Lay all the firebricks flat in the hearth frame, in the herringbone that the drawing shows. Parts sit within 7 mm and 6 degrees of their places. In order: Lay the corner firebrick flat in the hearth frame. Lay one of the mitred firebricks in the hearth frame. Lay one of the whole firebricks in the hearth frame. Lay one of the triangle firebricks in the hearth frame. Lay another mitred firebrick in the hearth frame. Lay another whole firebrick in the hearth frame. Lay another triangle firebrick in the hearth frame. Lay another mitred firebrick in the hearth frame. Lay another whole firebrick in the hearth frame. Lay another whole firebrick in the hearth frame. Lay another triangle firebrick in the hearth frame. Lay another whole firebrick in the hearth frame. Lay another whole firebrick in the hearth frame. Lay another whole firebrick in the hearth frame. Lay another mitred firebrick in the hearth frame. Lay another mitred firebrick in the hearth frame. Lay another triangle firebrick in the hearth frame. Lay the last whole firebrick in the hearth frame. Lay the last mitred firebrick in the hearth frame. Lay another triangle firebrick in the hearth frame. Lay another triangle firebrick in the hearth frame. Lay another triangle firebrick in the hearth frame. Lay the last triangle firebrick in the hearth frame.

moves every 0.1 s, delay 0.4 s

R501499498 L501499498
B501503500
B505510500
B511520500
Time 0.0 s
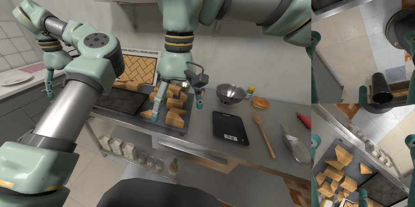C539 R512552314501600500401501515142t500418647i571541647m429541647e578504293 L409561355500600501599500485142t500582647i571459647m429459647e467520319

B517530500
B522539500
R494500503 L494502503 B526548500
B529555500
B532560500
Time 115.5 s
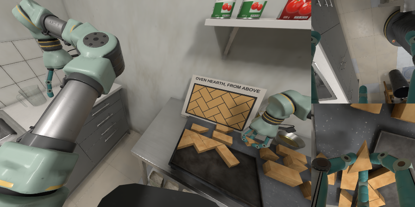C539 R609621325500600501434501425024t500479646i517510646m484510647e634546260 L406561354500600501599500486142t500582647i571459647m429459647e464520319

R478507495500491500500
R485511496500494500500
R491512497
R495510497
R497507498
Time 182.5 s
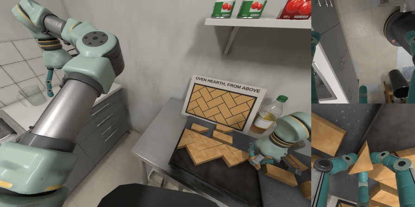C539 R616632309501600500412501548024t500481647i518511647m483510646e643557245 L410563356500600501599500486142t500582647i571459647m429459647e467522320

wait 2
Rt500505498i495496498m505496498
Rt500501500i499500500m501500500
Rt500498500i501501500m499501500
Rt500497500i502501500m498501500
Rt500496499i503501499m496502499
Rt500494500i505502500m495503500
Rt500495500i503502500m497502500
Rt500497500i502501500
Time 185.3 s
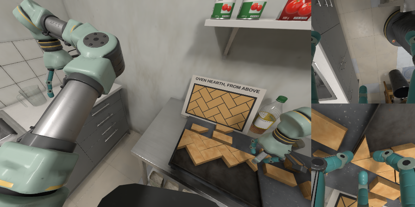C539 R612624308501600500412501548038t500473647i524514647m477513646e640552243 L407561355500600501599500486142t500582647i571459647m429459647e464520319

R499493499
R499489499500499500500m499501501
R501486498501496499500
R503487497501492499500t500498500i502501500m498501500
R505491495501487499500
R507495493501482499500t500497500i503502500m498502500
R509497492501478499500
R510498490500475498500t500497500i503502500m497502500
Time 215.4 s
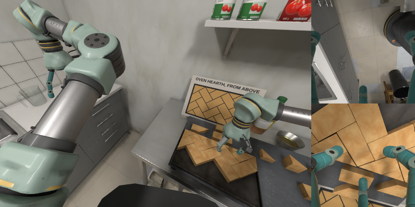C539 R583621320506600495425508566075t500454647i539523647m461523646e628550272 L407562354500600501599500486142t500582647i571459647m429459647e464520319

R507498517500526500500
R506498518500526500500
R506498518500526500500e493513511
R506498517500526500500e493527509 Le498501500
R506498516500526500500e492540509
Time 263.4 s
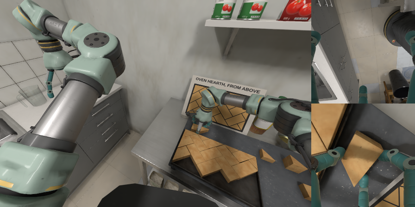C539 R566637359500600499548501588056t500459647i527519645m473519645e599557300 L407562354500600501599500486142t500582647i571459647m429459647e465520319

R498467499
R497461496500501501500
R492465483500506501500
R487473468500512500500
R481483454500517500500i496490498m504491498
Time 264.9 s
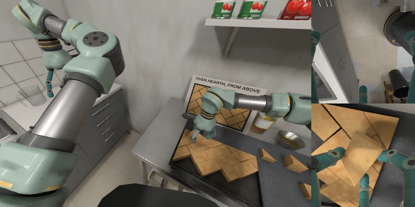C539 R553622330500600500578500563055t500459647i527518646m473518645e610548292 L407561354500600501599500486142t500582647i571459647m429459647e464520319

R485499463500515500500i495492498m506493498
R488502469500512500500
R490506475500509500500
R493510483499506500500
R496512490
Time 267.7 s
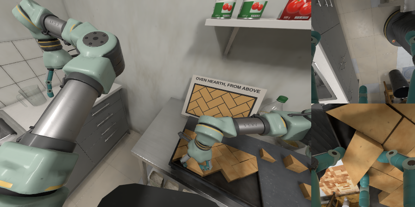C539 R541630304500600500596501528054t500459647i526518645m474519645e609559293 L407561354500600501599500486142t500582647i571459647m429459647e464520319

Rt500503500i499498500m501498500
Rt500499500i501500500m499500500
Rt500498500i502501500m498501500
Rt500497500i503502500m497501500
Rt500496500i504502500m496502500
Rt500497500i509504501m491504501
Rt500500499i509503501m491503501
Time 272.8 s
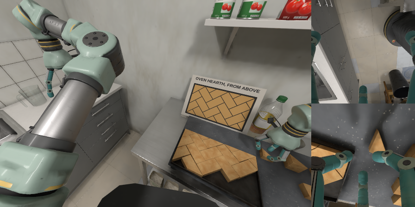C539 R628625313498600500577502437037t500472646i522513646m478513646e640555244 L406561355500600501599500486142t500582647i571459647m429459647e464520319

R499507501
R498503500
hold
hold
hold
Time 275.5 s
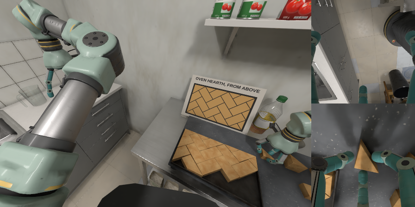C539 R634635314498600500573501432035t500474647i522513647m478513647e639559246 L406561355500600501599500486142t500582647i571459647m429459647e464520319

Rm504498500
Rt500506500i496497500m504498500
Rt500506500i495497500m504497500
Rt500501500i499500500m504497500
Rt500502499i498499499m502499499
Rt500505497i493496496m505497497
Rt500509496i489493495m509495495
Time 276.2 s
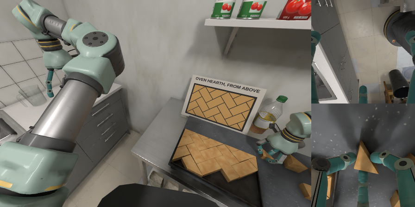C539 R634636314499600500573501432028t500478647i519511647m481511647e639559246 L406561355500600501599500486142t500582647i571459647m429459647e464520319

Rt500507497i491494496m508496496
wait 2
R498494499
R498490499
R499483499t500507498i491494496
R498476499t500508497m508496496
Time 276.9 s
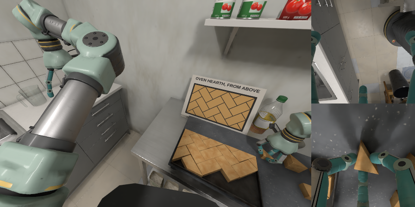C539 R634636314499600500573501432024t500480646i518511647m483510646e639559246 L406561355500600501599500486142t500582647i571459647m429459647e464520319

R496468498500502499500i490493495
R492464498500504499500m509496496
R483469498500509500500
R474479498500515500500t500509496i489492494m510495495
R465489497500520500500i488492494
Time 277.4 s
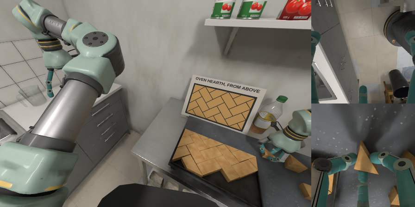C539 R634630314499600500573501431024t500480647i518511647m483510646e640557245 L406561355500600501599500486142t500582647i571459647m429459647e464520319

R460495496500524500500
R458498495500525500500e498499510
R456499494500526500500
R456498495500526500500
R455497495500526500500
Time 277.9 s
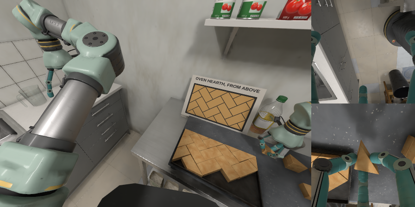C539 R625623314499600500559501419024t500481647i518510647m483510646e640555245 L406561355500600501599500486142t500582647i571459647m429459647e464520319

R456497494500526501500
R456497494500526501500
R456499495500527501500
R456499496500527500500
R457499496500527500500
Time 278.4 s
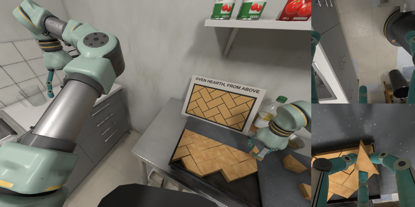C539 R609623312499600501530501404024t500481647i518510647m483510646e639556249 L406562355500600501599500486142t500582647i571459647m429459647e464520319

R457497495500526500500
R458497496500526500500
R458498496500526500500
R458499497500526500500
R458499497500526500500
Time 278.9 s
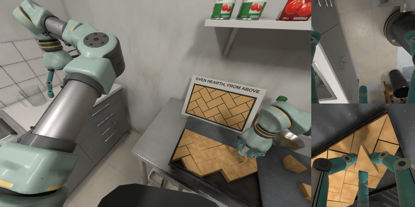C539 R593623311499600501496501400024t500481647i518510647m483510646e637558255 L407562355500600501599500486142t500582647i571459647m429459647e464520319

R458499496500526500500
R458498496500527500500
R457498496500527500500
R457497496500527500500
R457498496500526500500
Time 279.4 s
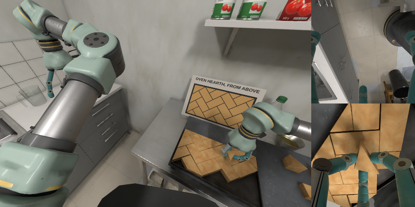C539 R578623311500600501463501407024t500481646i518510647m483510646e632561265 L407562355500600501599500486142t500582647i571459647m429459647e464520319

R457498496500526500500
R456499495500526501500
R456498494500526501500
R456498494500526500500
R457497495500526500500
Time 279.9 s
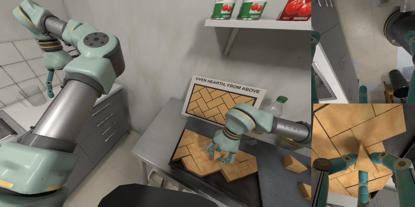C539 R563623310501600501434501425024t500481646i518510647m483510646e625565276 L407562354500600501599500486142t500582647i571459647m429459647e464520319

R458498496500526500500
R459499497500526500500
R461499497500525500500m509496496
R463498497500523500500
R466498496500521500500
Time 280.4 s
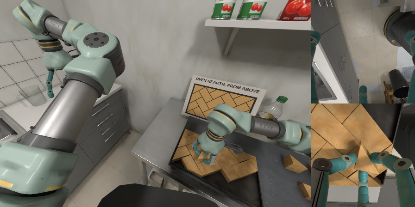C539 R547623308501600501413501450024t500481646i518510647m483510646e614571287 L407562354500600501599500486142t500582647i571459647m429459647e464520319

R470498496501519500500
R473499496501517500500
R477499497501515500500
R480502497500513501500
R483506498500511501500
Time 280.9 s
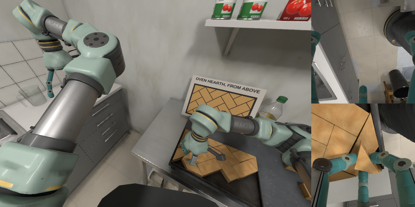C539 R534622308501600501402501478024t500481646i518510647m483510646e602575295 L407562354500600501599500486142t500582647i571459647m429459647e465520319

R488510498
R492512499500504500500
R496511499
R499509498
hold
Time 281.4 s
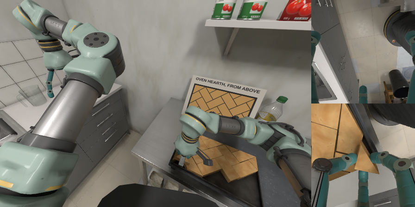C539 R527624307501600501400501495024t500481646i518510647m483510646e595579299 L407562354500600501599500486142t500582647i571459647m429459647e465520319

hold
hold
hold
hold
hold
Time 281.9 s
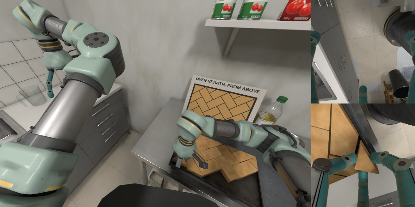C539 R526628307501600501400501496024t500481646i518510647m483510646e594581298 L407562354500600501599500486142t500582647i571459647m429459647e465520319

R501499499
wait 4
R500501500500501500500
R500503500
R500504500
R500505500500501500500t501509496i487492493m508496497
R501504500
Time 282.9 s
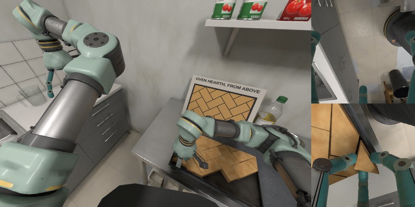C539 R526628307501600501400501496024t500481646i518510647m483510646e594581298 L407562354500600501599500486142t500582647i571459647m429459647e465520319

R501504500
R502503501
R501503501
R501502501
R500502499
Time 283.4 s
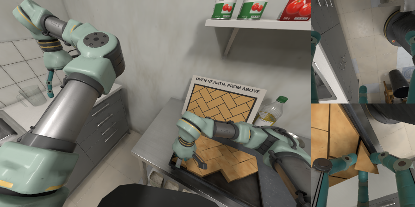C539 R526630308501600501400501497024t500481646i518511646m483510646e594583298 L407562354500600501599500486142t500582647i571459647m429459647e465520319

hold
hold
R500499499
hold
hold
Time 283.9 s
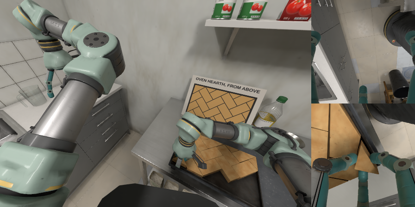C539 R526631308501600501400501497024t500481646i518511646m483510646e594583297 L407562354500600501599500486142t500582647i571459647m429459647e465520319

R500499499
hold
R500500498
R501500498t500506497i491493495m507498497
Rt500502499i497498499m503499499
Rt500499500i501500500m499500500
Rt500498500i501501500m498501500
Rt500497500i502501500m497502500
Rt500496500i503502499m496502500
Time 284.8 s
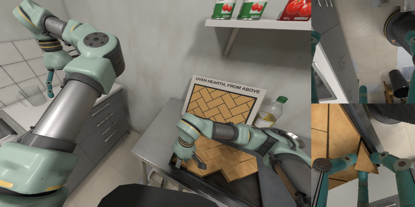C539 R526632308501600501400501497024t500480646i518511647m483510646e595584297 L407562354500600501599500486142t500582647i571459647m429459647e465520319

Rt500494500i504502499m495503500
Ri503501500
hold
hold
hold
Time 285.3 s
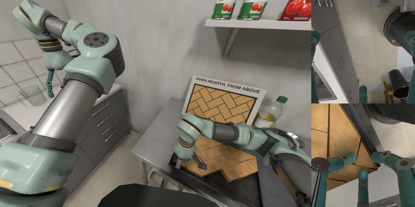C539 R526632308501600501400501497033t500476646i522513646m479512646e595584297 L407562354500600501599500486142t500582647i571459647m429459647e465520319

Rm499500501
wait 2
R500497499
R500494499
R500489499
R500484499
R500482499
R500483499
R501487499
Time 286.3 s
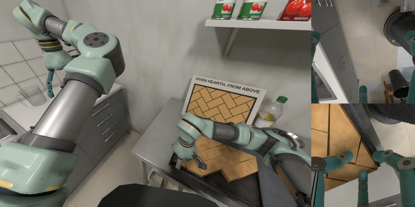C539 R526631308501600501400501497039t500473646i524513647m476514647e595584297 L407562354500600501599500486142t500582647i571459647m429459647e465520319

R501490499m501500500
hold
hold
hold
hold
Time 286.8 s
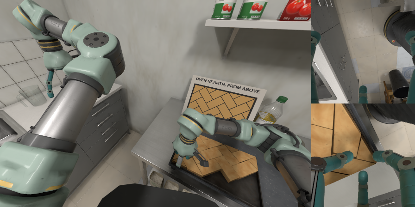C539 R526626308501600501400501497039t500473646i524513647m476514647e595580298 L407562354500600501599500486142t500582647i571459647m429459647e465520319

R500499499 B500500499
B500500490
B500500473
B500500455
B500500441
B500500434
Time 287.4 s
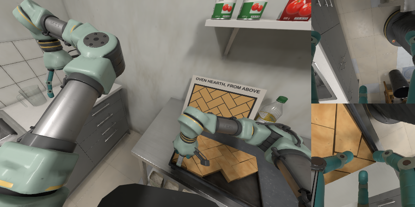C539 R527625308501600501400501498038t500473646i524513647m477514647e595579298 L407562355500600501599500486142t500582647i571459647m429459647e465520319

B500500434
B500500443
B500500458
B500500477
hold
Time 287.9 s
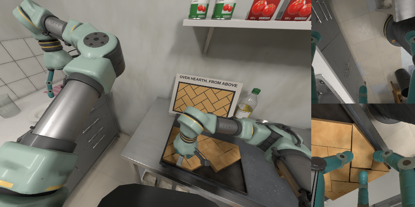C538 R532623313501600501400501502038t500473646i524513647m477514647e601577297 L414560365500600501598500482142t500582647i571459647m429459647e472518327

hold
hold
hold
hold
R501495499
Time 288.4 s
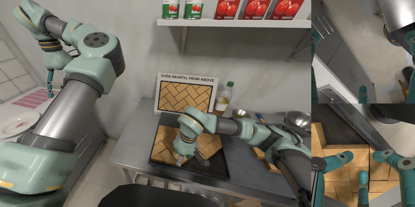C538 R530623314501600501400501499038t500473646i524513647m477514647e598577303 L411560361500600501599500485142t500582647i571459647m429459647e468518325

R502490499500499500500m499500500e503490501
R506487500500496500500e508486500
R512487501500492501500t500499500i501501500m498501500
R520491502500487501500
R526494502499483501500t500498500i502501500m498501500
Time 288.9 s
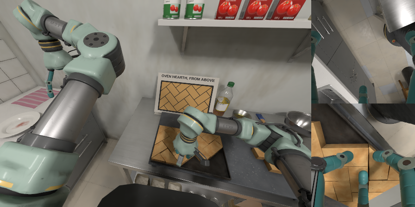C538 R531623314501600501400501499038t500473646i524513647m477514647e599577303 L412560361500600501599500485142t500582647i571459647m429459647e469518325

R531495503499479501500
R534497503499476502500t500498500i502501500m498501500
R536498503500475502500
R537499503500474502500t500498500i502501500m498501500
R537499504500474502500
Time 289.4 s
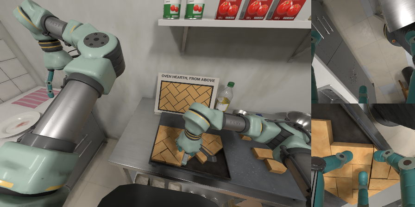C538 R537619314500600500401500485042t500471646i525514647m475514647e606571300 L412560361500600501599500485142t500582647i571459647m429459647e469518325

R537499505500474502500t500498500i502501500m498501500
R537498505500474502500t500498500
R537498504501474502500t500498500i502501500m498501500
R538497504501474501500t500498500
R539498504501474501500t500498500i502501500m498501500
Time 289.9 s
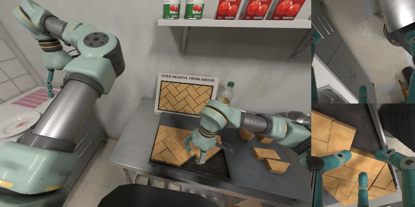C538 R548619316498600499409498458046t500469646i527515647m473516647e616568293 L411560361500600501599500485142t500582647i571459647m429459647e469518325

R540498504500474501500
R540498504500474501500t500498500i502501500m498501499
R540499504500474502500i502501500
R539499504501474501500t500498500i502501500m498501500
R538498504501474501500t500498500
